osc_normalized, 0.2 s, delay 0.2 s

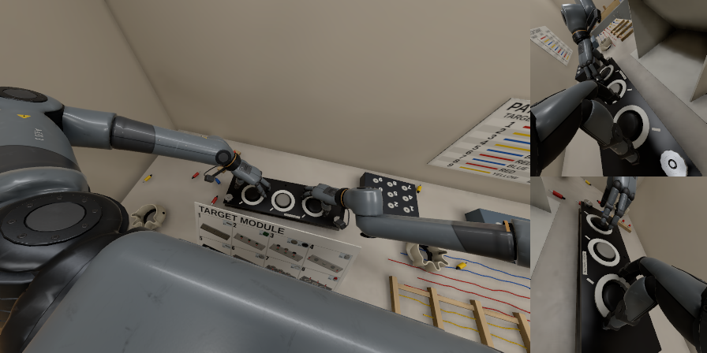R 437 -82 56, 0 2 -100, 52 86 2, 82, tips 17 1 125, 28 99 125, 6 99 125, -14 43 56. L 415 169 86, 0 -1 -100, -6 100 -1, 96, tips 17 13 122, 29 -102 125, 6 -107 125, -13 -40 66. Base. Head 17 57. Camera 117 22 692, 52 16 -84, 29 -96 0

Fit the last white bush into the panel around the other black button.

[0.000, 0.000, 0.000, 0.000, 0.000, 0.000, -0.38, -0.002, 0.008, 0.001, 0.000, 0.000, 0.000, 0.000, 0.000, 0.000, 0.000, 0.000, 0.000, 0.000, 0.000, 0.000, 0.000, 0.000, 0.000, -1.00, 0.000, 0.000, 0.000, 0.000, 0.000, 0.000, 0.000, 0.000, 0.000, 0.000, 0.000, 0.000, 0.000, 0.000, 0.000, 0.000, 0.000]
